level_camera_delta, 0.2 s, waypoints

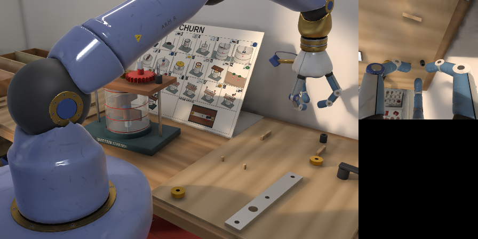R 322 364 927, 8 100 6, 81 -10 57, 33, tips 0 -25 133, 21 12 133, -21 12 132. Base. Camera 475, -1 39 92, 100 1 0

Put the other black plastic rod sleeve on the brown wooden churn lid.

R531521499501499498501t500500500i501500500m500500500
